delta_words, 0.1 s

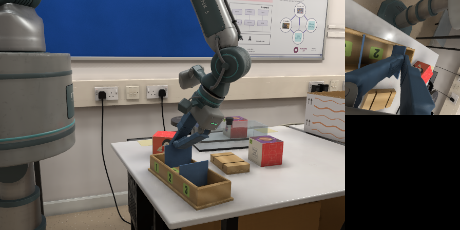R 13 225 740, -47 83 30, -38 -50 78, 0. Camera 318, 0 20 98, 100 0 0

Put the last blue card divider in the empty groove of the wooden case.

R down 5 near 1 tipaway 0 close 1
